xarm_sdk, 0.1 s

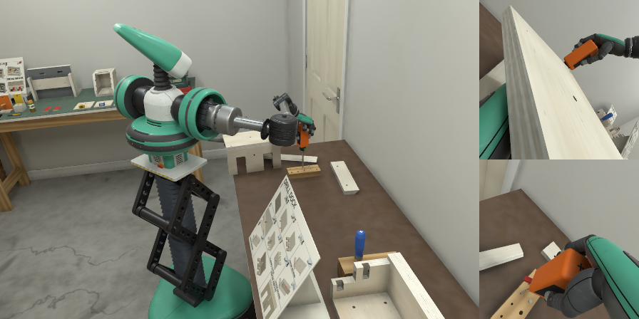R 468 -357 197, 2 2 -100, 86 -51 1, 36, tips 15 23 124, 24 73 125, 7 74 126, -10 43 56, -22 41 51. L 401 -115 103, -71 -70 9, -71 71 -2, 13, tips 14 -30 124, 18 -58 125, 4 -58 125, -13 -58 122, -28 -57 108. Base. Camera -924 -1190 971, 66 58 -48, 63 -78 -8
right.set_servo_cartesian([468.0, -357.4, 197.2, 179.4, -1.7, 59.4])
right.set_gripper_position(318)
right.move_thumb(15.4, 22.7, 124.1)
right.move_index(23.6, 73.0, 125.3)
right.move_middle(6.7, 74.3, 125.6)
right.move_ring(-9.8, 42.7, 55.9)
right.move_little(-21.8, 41.4, 51.3)
left.set_servo_cartesian([401.3, -114.6, 102.6, -13.3, -84.7, 58.2])
left.set_gripper_position(114)
left.move_thumb(14.4, -30.3, 124.0)
left.move_index(18.2, -58.1, 125.2)
left.move_middle(3.7, -58.3, 125.0)
left.move_ring(-13.4, -58.3, 122.0)
left.move_little(-27.8, -56.7, 108.3)
base.move(0.0, 0.0, 0.0)

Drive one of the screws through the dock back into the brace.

right.set_servo_cartesian([467.2, -357.2, 195.3, 179.6, -1.6, 59.4])
right.set_gripper_position(185)
right.move_thumb(18.8, 56.7, 112.1)
right.move_index(21.6, 54.1, 120.3)
right.move_middle(5.6, 58.0, 119.7)
right.move_ring(-9.9, 42.2, 56.0)
right.move_little(-21.4, 41.2, 52.0)
left.set_servo_cartesian([400.6, -115.7, 102.7, -7.2, -85.0, 52.0])
left.set_gripper_position(0)
left.move_thumb(23.1, -67.9, 105.9)
left.move_index(20.1, -39.9, 117.6)
left.move_middle(4.6, -48.1, 120.0)
left.move_ring(-12.9, -54.0, 120.4)
left.move_little(-27.7, -54.9, 107.7)
base.move(0.1, 0.1, 0.0)
